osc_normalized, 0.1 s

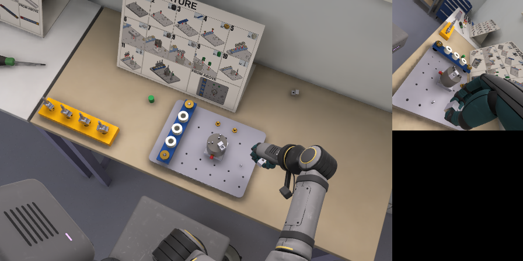R 368 -87 131, -1 0 -100, 29 96 -1, 11, tips 13 29 104, 17 53 105, 4 52 106. Base. Camera 9 -63 1126, 34 16 -93, 44 -90 1

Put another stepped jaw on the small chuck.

[0.026, 0.111, 0.000, -0.001, -0.014, 0.085, 1.00, 0.000, 0.000, 0.000, 0.000, 0.000, 0.000, 0.000, 0.000, 0.000, 0.000, 0.000, 0.000]
